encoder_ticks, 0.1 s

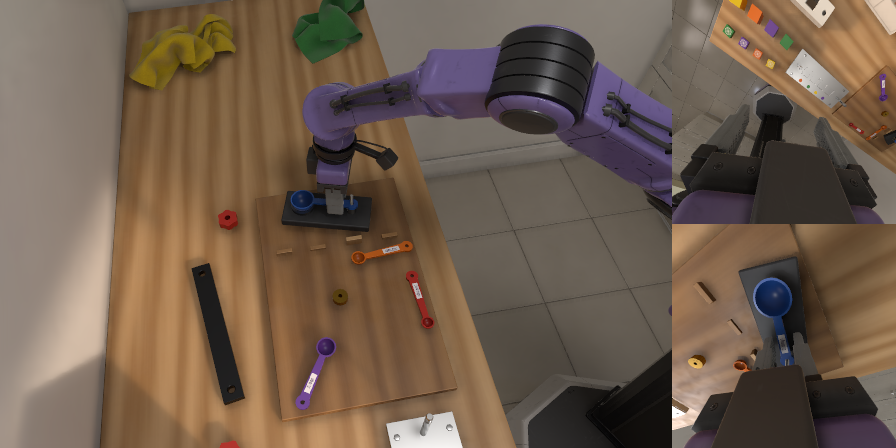R joints 134 25 -55 89 52 -60 -19, 341 -648 57, 3 3 -100, -69 -72 -4, 28. L joints 141 -8 46 53 16 -114 78, 525 -21 346, 0 0 -100, 0 -100 0, 94. Torso joints 755. Base. Camera 681 -154 848, -32 -47 -82, -81 59 -2
3573,2337,1424,3060,2634,1366,1827,28,3653,1959,2568,2649,2225,750,2936,94,755,0,0,2048

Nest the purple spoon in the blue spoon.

3592,2316,1408,3070,2637,1345,1860,28,3655,1961,2568,2652,2224,752,2935,94,755,0,0,2048
